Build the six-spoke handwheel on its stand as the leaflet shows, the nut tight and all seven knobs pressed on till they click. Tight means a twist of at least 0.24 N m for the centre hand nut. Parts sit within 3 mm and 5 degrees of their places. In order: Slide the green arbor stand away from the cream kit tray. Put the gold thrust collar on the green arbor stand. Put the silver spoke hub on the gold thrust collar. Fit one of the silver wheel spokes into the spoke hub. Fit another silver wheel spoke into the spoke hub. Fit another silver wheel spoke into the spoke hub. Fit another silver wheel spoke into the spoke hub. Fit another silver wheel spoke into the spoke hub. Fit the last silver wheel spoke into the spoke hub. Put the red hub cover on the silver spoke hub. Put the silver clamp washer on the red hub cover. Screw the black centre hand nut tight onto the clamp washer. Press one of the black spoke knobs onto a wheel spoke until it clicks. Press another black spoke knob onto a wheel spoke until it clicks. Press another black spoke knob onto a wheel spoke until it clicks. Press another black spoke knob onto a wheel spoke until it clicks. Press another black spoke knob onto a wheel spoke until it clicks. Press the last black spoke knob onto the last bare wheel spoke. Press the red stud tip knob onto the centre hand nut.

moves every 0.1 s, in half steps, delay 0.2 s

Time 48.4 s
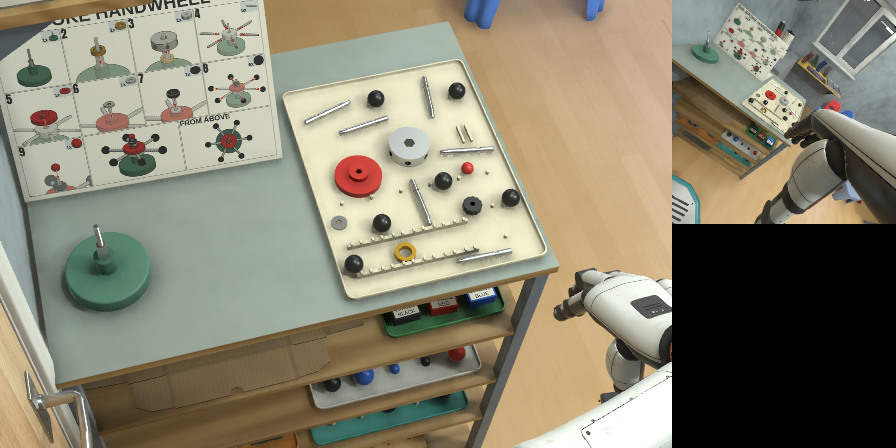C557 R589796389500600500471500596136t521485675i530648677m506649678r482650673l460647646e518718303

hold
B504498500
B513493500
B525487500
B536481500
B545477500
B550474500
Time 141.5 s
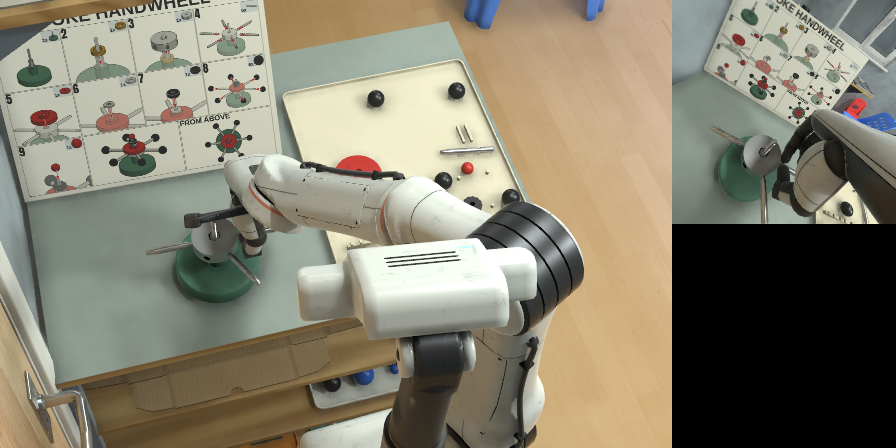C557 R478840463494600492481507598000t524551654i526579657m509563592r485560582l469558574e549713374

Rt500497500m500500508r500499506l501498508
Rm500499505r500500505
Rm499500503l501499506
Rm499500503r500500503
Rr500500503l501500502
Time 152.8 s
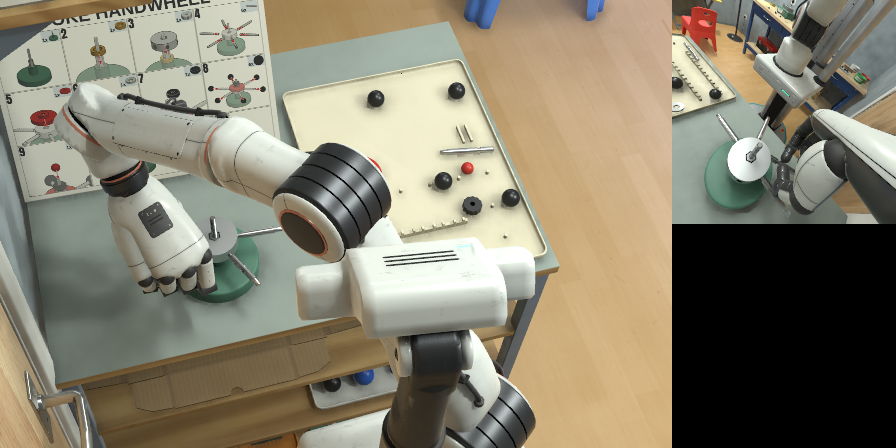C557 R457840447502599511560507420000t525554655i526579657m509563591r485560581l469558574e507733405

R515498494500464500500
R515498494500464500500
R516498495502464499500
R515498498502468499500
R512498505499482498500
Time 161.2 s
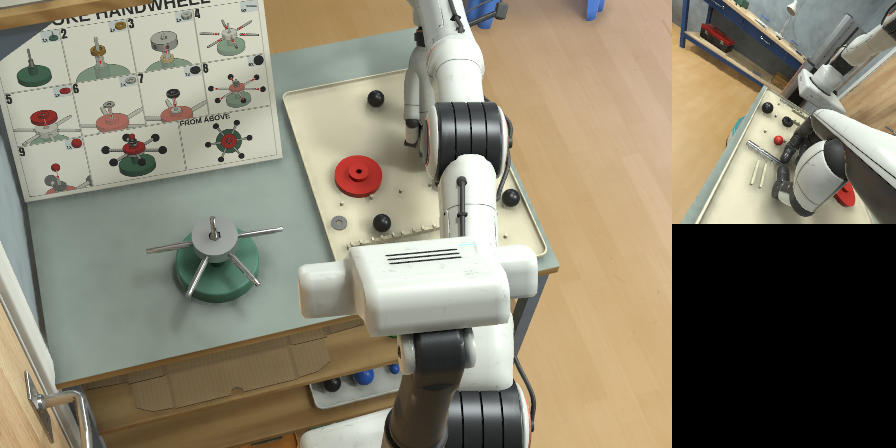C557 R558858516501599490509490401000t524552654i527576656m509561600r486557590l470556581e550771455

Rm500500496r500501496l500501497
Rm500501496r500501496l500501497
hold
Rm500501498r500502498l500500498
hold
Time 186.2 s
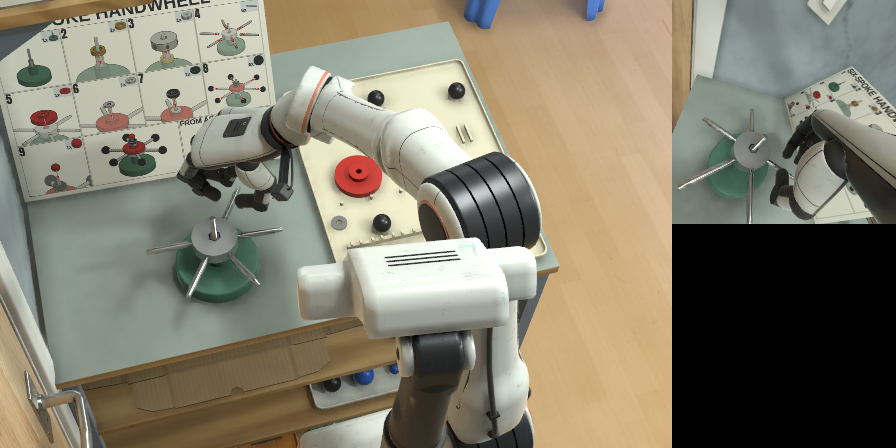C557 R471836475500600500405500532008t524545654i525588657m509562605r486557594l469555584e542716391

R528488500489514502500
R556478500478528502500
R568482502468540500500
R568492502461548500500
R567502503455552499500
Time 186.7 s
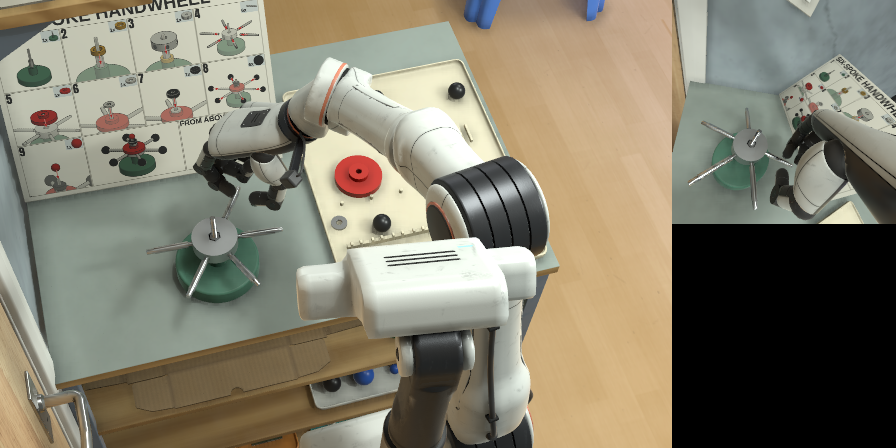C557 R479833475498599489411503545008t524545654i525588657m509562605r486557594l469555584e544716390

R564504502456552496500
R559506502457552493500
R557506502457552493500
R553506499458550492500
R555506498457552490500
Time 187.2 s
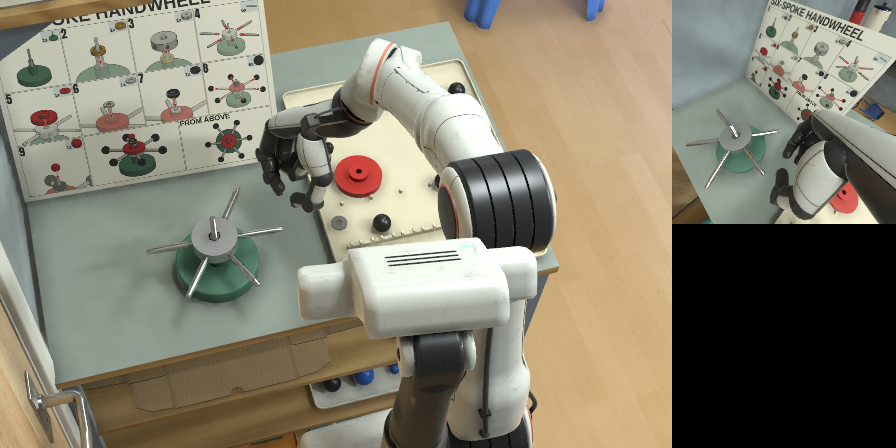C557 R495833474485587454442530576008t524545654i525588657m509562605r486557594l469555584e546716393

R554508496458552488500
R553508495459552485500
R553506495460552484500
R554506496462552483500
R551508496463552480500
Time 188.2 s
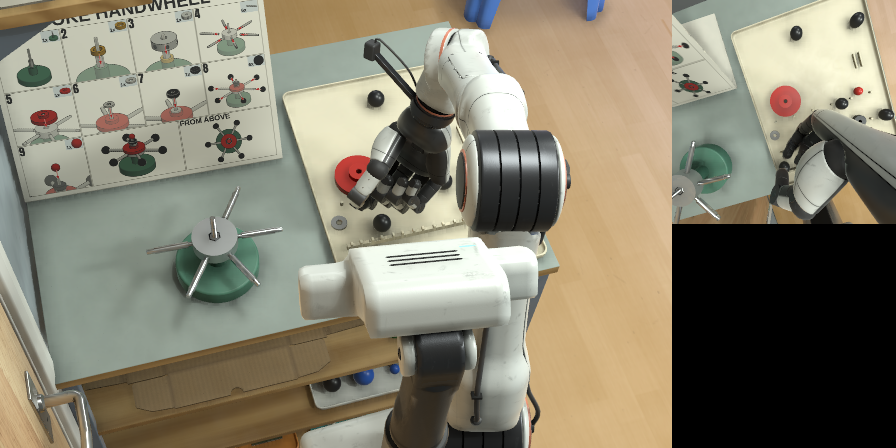C557 R520835471440554440533584543008t524545654i525588657m509562605r486557594l469555584e551719403

R547506489470550469500
R547504489471550466500
R545504490473550465500
R545504490473550462500
R544502488474548460500
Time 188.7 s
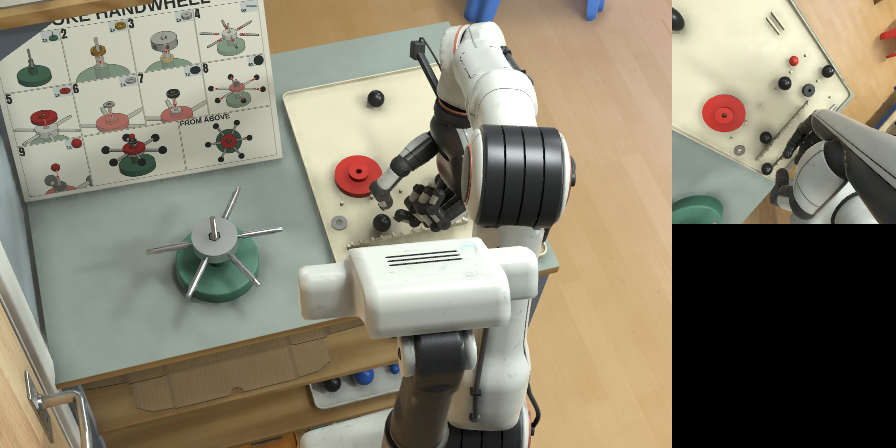C557 R532837470430558458566575494008t524545655i525588657m509562605r486557594l469555584e553720405

R542502489476548459500
R541504490477546458500
R541504490480546454500
R541504490482544453500
R542504492483544452500
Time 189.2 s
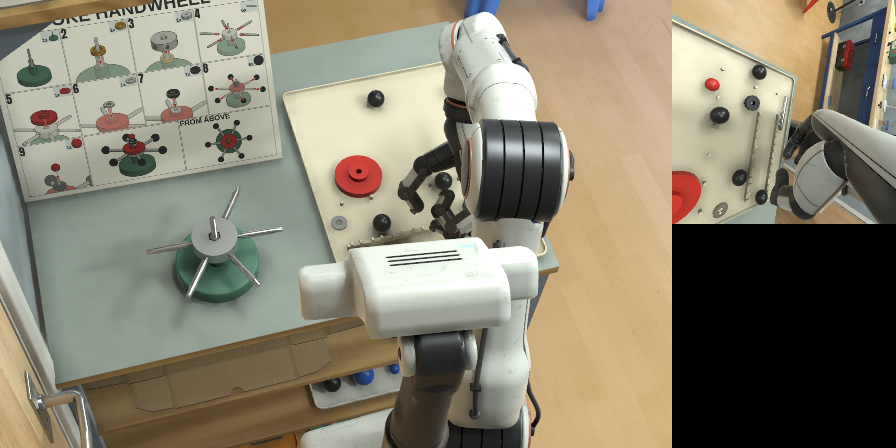C557 R545839469441577476574541446008t524545655i525588657m509562605r486557594l469555584e553721408

R543508491484544449500
R541508490485542451500
R542510492486542448500
R544512493487540447500
R546516492488538449500
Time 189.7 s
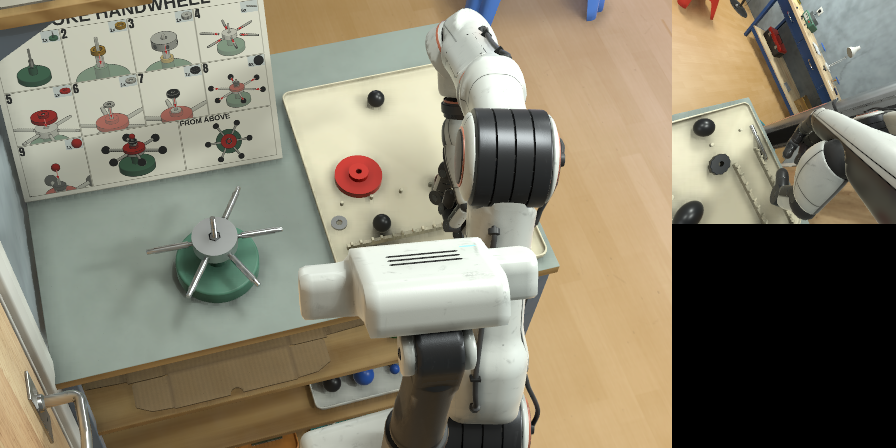C557 R558842467473595483553500415008t524545655i525588657m509562605r486557594l469555584e552724414

R544518493489532453500
R538522494493520469500
R527526495497508488500
R516528495
R505526497
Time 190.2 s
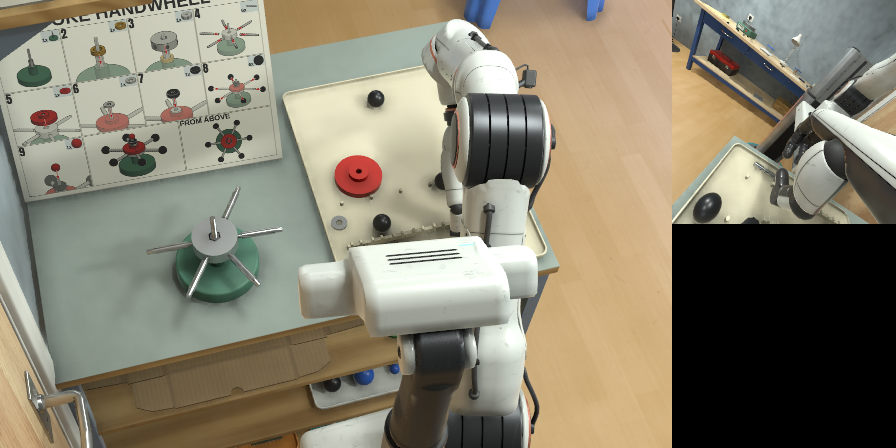C557 R571847466505597478523478405008t524545655i525588657m509562605r486557594l469555584e553731425

R499514498
hold
hold
R501498497
hold
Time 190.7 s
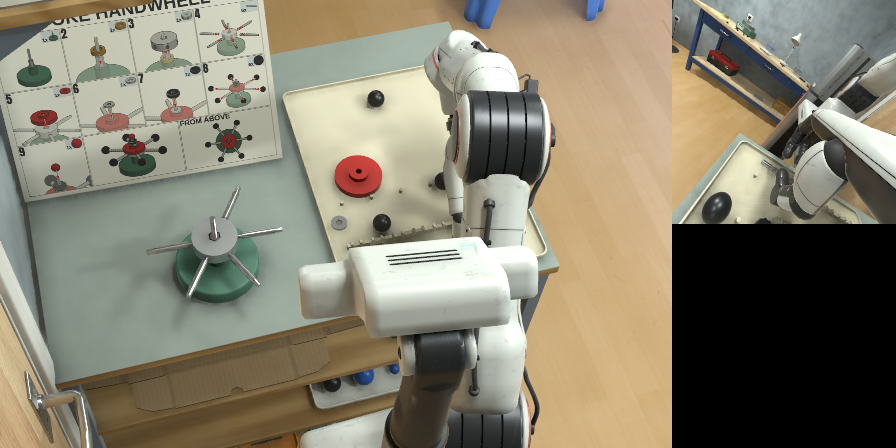C557 R572852466505597478523477405008t524545655i525588657m509562605r486557594l469555584e553733428

hold
R499516498
R497532499
R497528499
R499516498
hold
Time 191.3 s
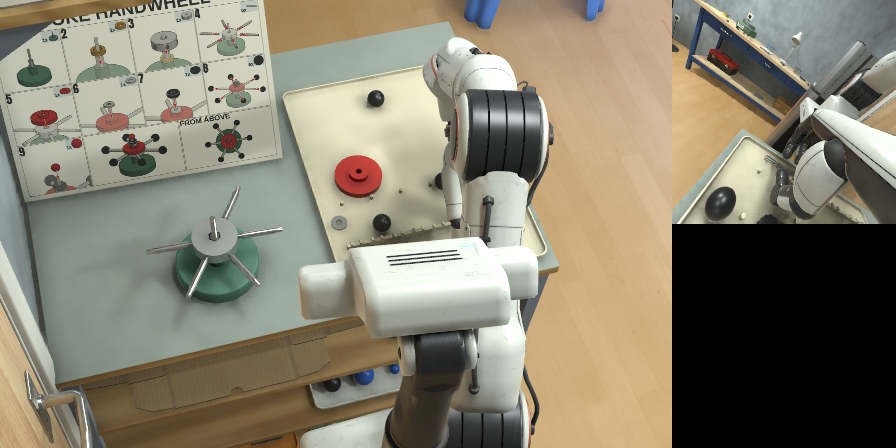C557 R572856466505597478523477405008t524545655i525588657m509562605r486557594l469555584e553735430

hold
hold
Rt501501500
hold
R499500498
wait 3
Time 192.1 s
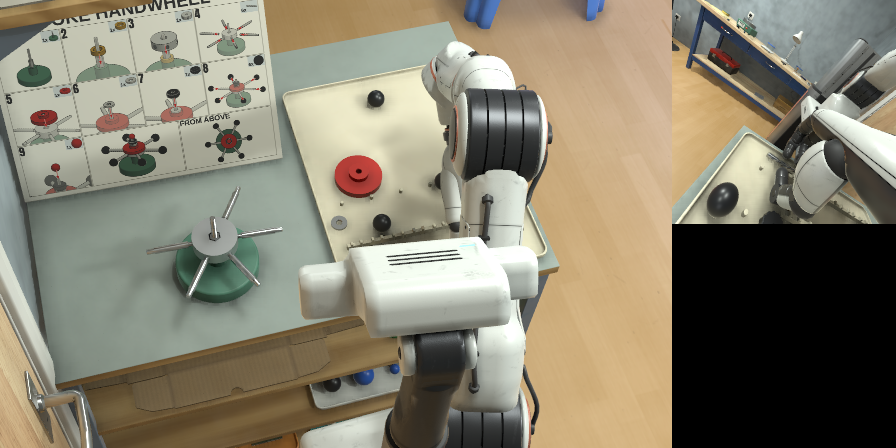C557 R572858466505597478523478405007t525546654i525588657m509562605r486557594l469555584e553736430

Rt500504501i501495500
R501500497
Ri500494500
Rt499503500i500494500
Ri500494500
Rt500503499i501494499
Rt500504499i500500499
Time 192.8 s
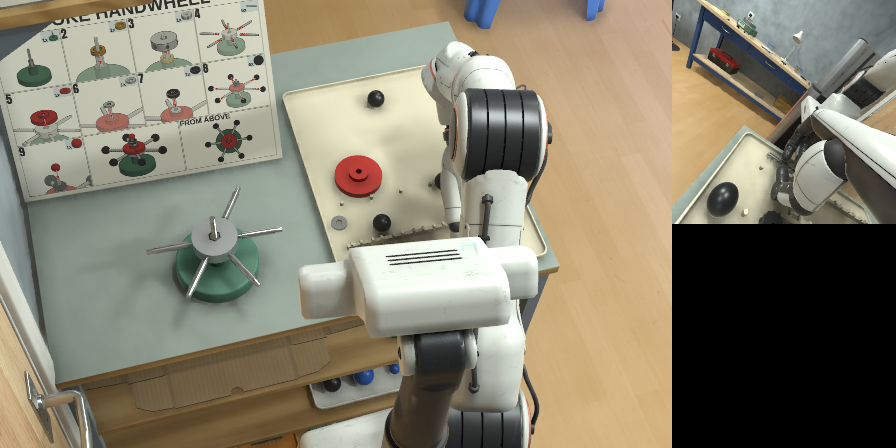C557 R572858466505597478523478405000t525550655i526582657m509562605r486557594l469555584e553736430

Rt500504500
Rt500500499i500497499m500500499r500500499
Rt501501498i501494498m500500495r500500496l501501497
Rl501501496
Rt501503498m500500495r500500496
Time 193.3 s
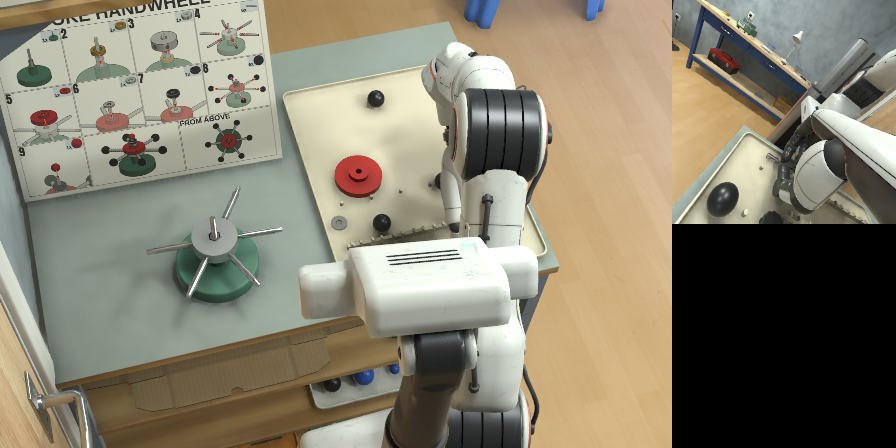C557 R572858466505597478523477405000t524554655i526579657m509562605r486557594l469555584e553736431

Rm500500496r500500496l501501497
R499500498m500500496r500500496l500501497
Rm500500496r500501496l500501497
Rm500500496r500501496l500501497
Rm500500496l500501497
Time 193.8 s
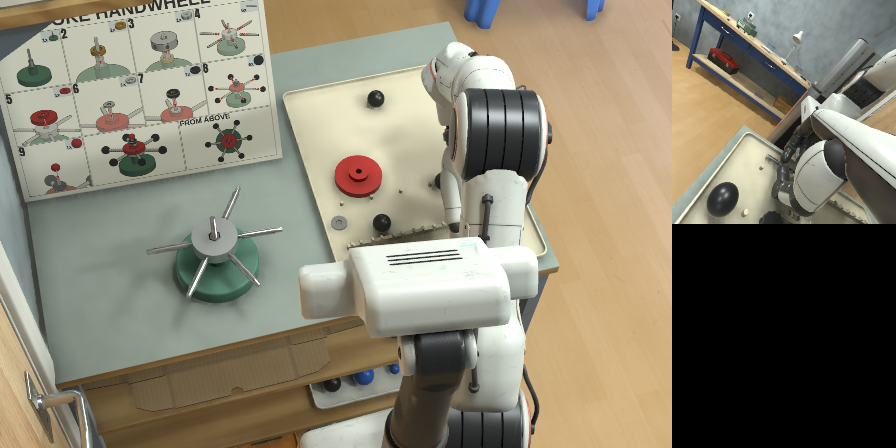C557 R572858466505597478523478405000t525552654i527577656m509562597r486557587l470557578e553736431

Rt500504499m500501497r499501497
hold
Rr499502499l500500499
hold
R502496499
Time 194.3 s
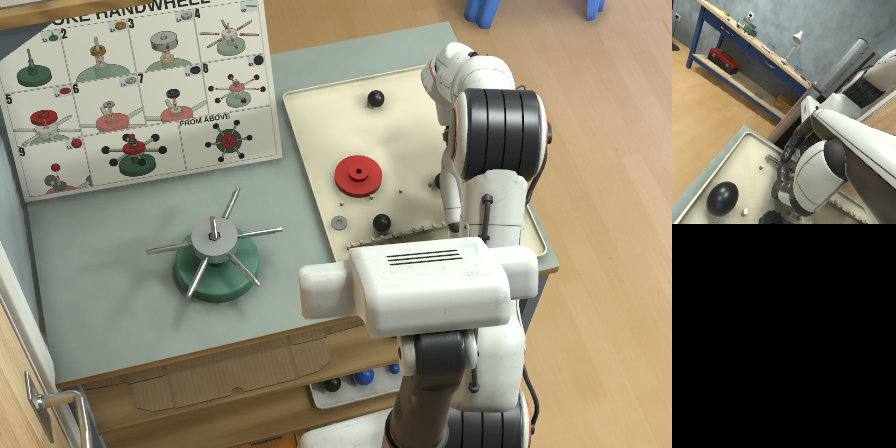C557 R572858466505597478523478405000t525552655i527577656m509563592r486558582l469559575e553736431

R502490499
R501480497
R501468497
R493466492
R479468484
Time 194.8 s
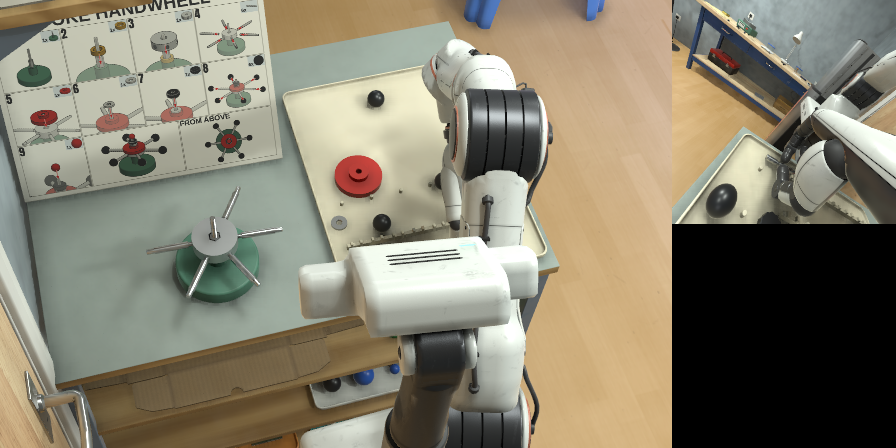C557 R572856466505597478523478405000t524552655i527577656m509563592r485560582l469559574e553735430

R478478483
R488490491
R498498497
hold
hold
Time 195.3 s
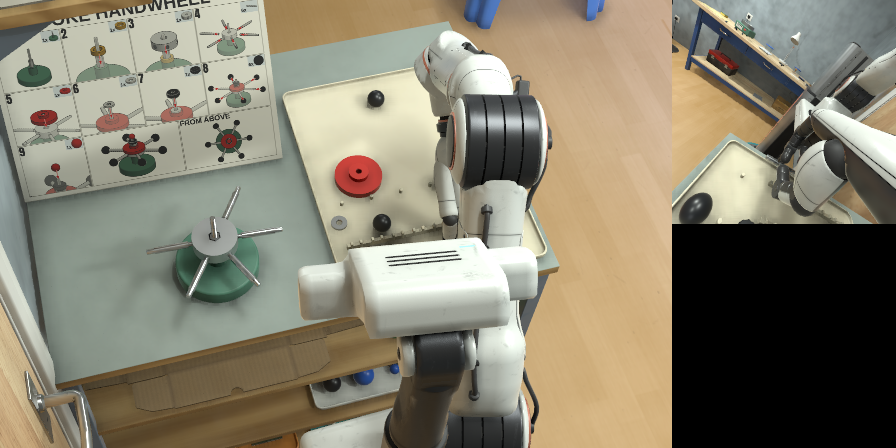C557 R568849463505598479523478405000t524552655i527577656m509563592r485560582l469559574e552731425

R479484503503490512500
R456472507505478527500
R445470509507468540500
R444478512507460547500
R447482513507456552500
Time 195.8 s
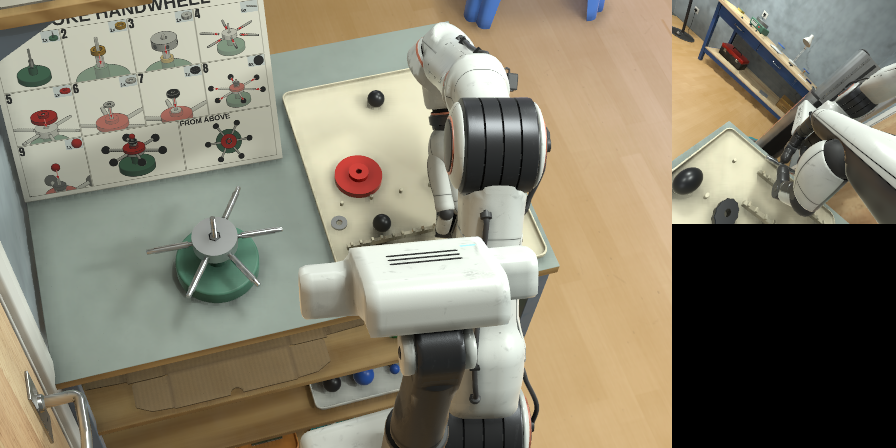C557 R561846465494598480537484408000t524552655i527577656m509563592r485560582l469559574e550729422

R450486513507456552500
R450486513509456551500
R450486513509454551500
R453488511510454548500
R456492512511452547500
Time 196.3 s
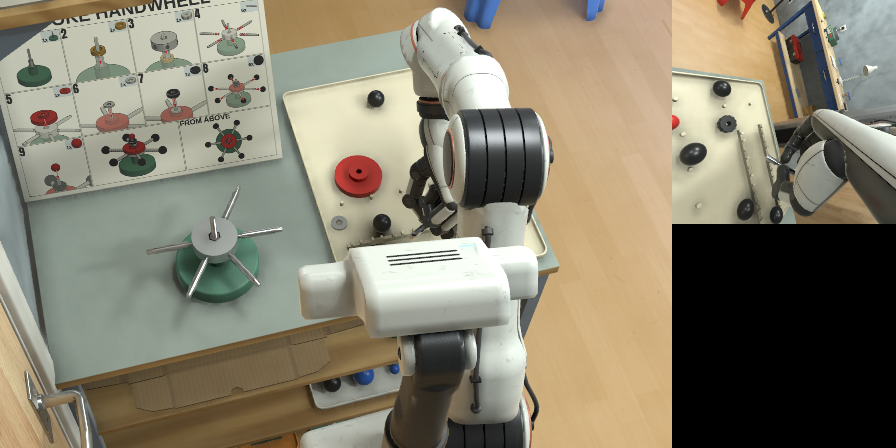C557 R544841468458587476572516432000t524552655i527577656m509563592r485560582l469559574e549724414

R455492515513452546500
R455492515514452543500
R454492516514450543500
R453494514515448542500
R453494514516448539500
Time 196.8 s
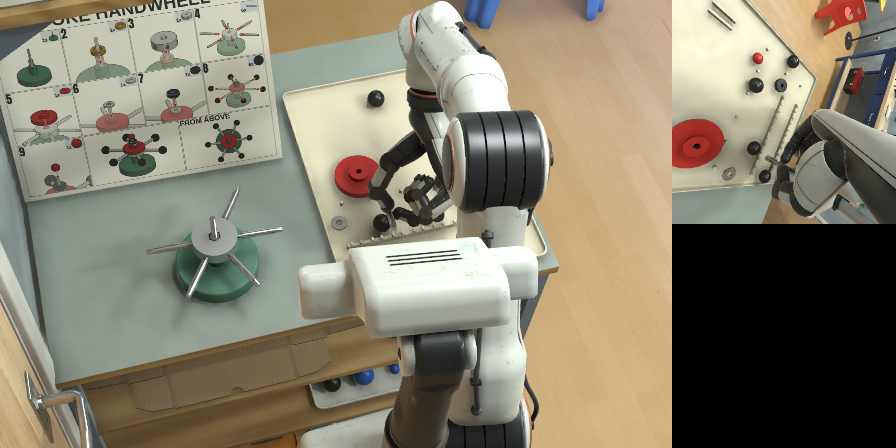C557 R530838471439567457579555473000t524552655i527577656m509563592r485560582l469559574e549723413

R453494514518448538500t500504497i500497499r500501499
R453492514520448537500
R453492511520446534500
R451492511522446533500
R449490512522448533500
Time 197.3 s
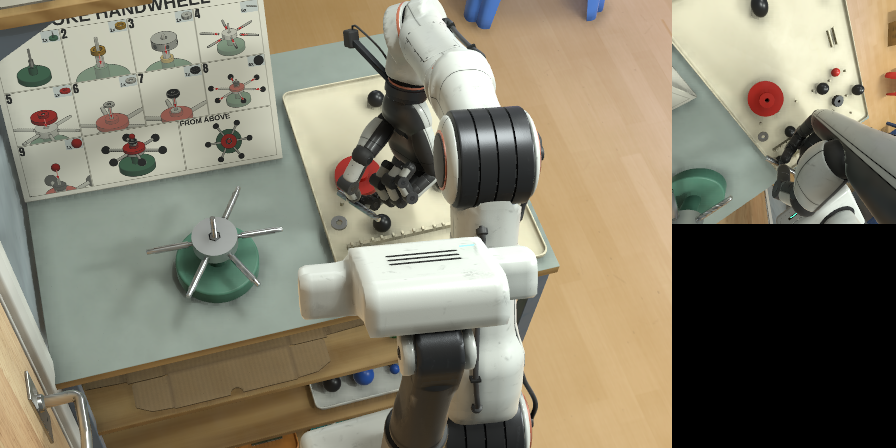C557 R517835474446553434555581520000t524552654i526578657m509563592r486560581l469559574e547725415

R452488512523446531500
R451488511524446530500
R449488509524446530500
R450488506526446529500
R450490506528446528500
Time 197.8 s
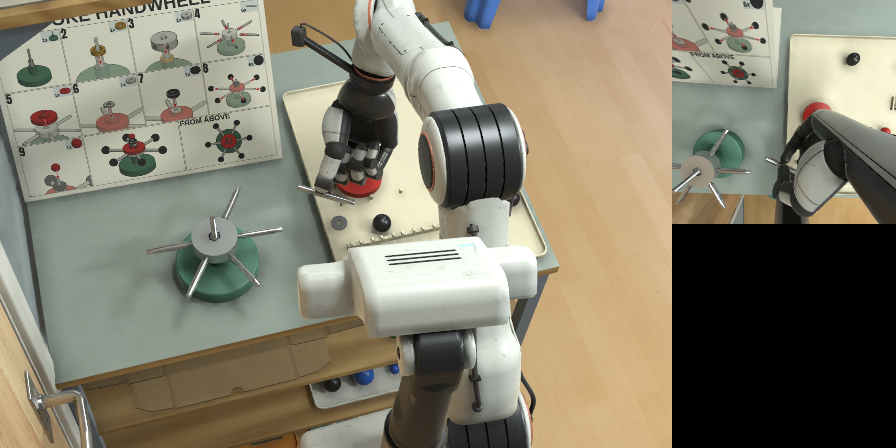C557 R504833476470555422508583555000t524553654i526578657m509563592r486560581l469559574e543725416

R449488504527444526500
R447488505528446523500
R446490504529446525500
R447492501529444525500
R449492500530446524500t502503499i501496498
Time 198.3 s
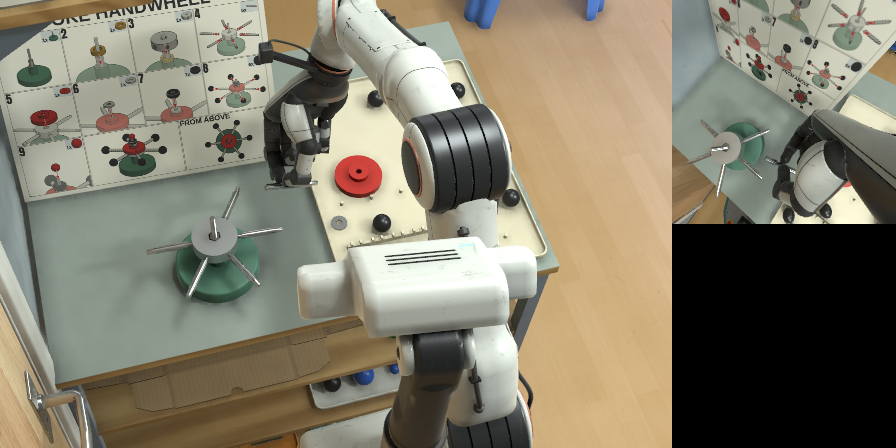C557 R492831479498570429456563563000t524553654i526578657m509563592r486560581l469559574e539725415

R447492501531446521500
R446492499533444520500
R444492500533444520500
R443494498533446520500
R440496496533446520500
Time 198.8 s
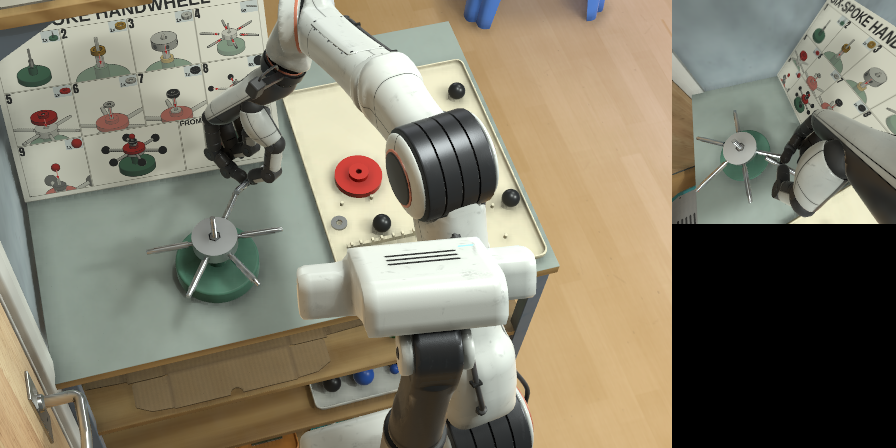C557 R478831481515589456415535541000t525552654i526577657m509563592r486560581l469559574e535725412

R436500494532444518500
R436510489531444517500
R442522483528448516500
R462528478519464509500
R485530474510482506500
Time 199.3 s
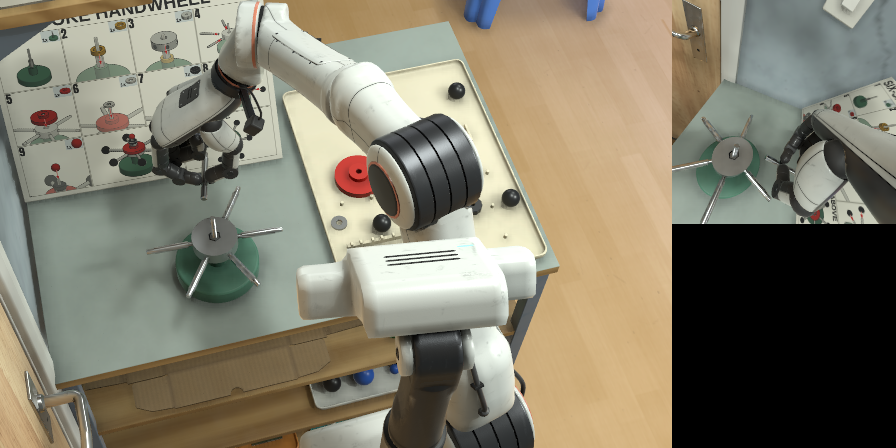C557 R460833482514599494401513496000t525552654i526577657m509563592r486560581l469559574e531725410

R499526475
R505518481
R506508490
R504502495498500501500
hold
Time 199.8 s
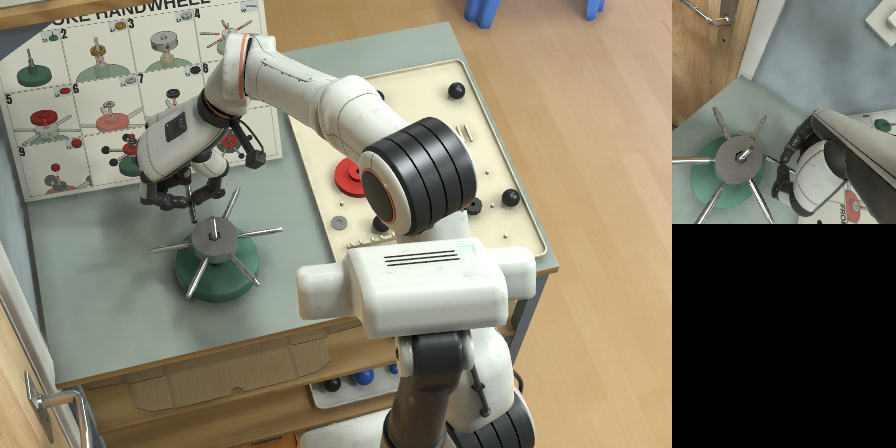C557 R456840477511599502402511484000t525552654i526577657m509563592r486560581l469559574e529724408

hold
R508498493497504499500
R512496488495508499500
R513496490
R509498492
